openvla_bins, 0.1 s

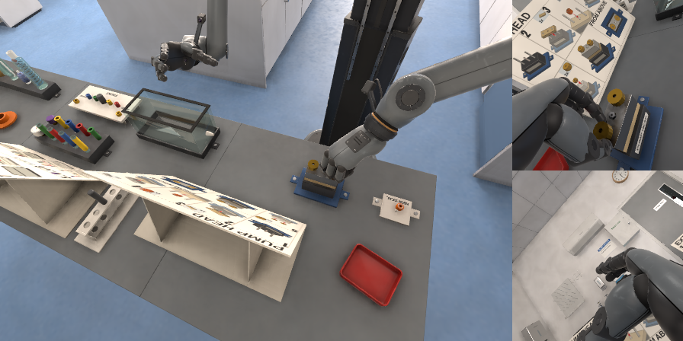R -152 -248 575, 57 56 -60, -80 22 -56, 96, tips 17 -13 122, 29 106 123, 6 107 125, -18 107 121. L 194 0 607, 10 53 84, 89 -42 16, 12, tips 17 -27 124, 25 -66 126, 6 -44 75, -13 -40 67. Base. Camera 1420, -8 -53 -85

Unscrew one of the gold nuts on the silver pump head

128 128 128 128 128 128 255 128 128 128 128 128 128 128 128 128 128 128 128 129 127 128 125 107 93 0 129 122 126 128 135 125 128 128 127 128 128 127 128 128 128
